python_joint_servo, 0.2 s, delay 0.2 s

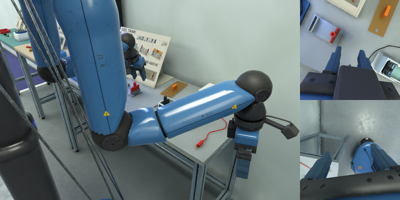R joints 26 -5 115 0 -103 -147, 385 -363 161, 10 -5 -99, -85 -52 -6, 94. L joints 6 -10 112 -10 -79 25, 450 291 137, 36 21 -91, 51 -86 1, 42. Torso joints 830. Base. Camera -57 -587 619, 46 72 -52, 83 -55 -3
right.servo_j([0.451, -0.096, 2.014, 0.001, -1.802, -2.571])
right.gripper.move(0.094)
left.servo_j([0.100, -0.178, 1.956, -0.175, -1.385, 0.438])
left.gripper.move(0.042)
torso.move(0.830)
base.move(0.000, 0.000, 0.000)

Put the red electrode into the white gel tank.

right.servo_j([0.451, -0.095, 2.013, 0.000, -1.802, -2.571])
left.servo_j([0.327, -0.183, 1.891, -0.063, -1.272, 0.149])
